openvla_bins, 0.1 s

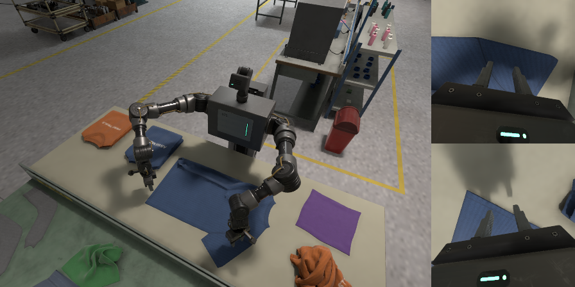R -382 250 1341, -2 70 72, -31 -69 66, 43. L 106 486 1125, 2 74 67, -84 38 -39, 43. Base. Camera 2016, 2 -70 -72

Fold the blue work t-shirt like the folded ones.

128 130 126 128 139 139 99 122 130 126 125 131 126 99 128 128 128
